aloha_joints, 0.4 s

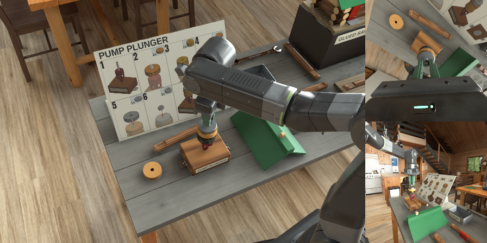R joints -23 17 81 0 82 -8, 479 108 198, 0 0 -100, 51 -86 0, 16. Torso joints 355. Base. Camera 42 487 952, 50 -33 -80, -55 -83 1
[-0.404, 0.295, 1.415, -0.001, 1.433, -0.131, 0.15, 0.355, 0.000, 0.000, 0.000]

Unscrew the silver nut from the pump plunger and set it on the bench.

[-0.400, 0.235, 1.454, -0.001, 1.456, -0.017, 0.00, 0.355, 0.000, 0.000, 0.000]
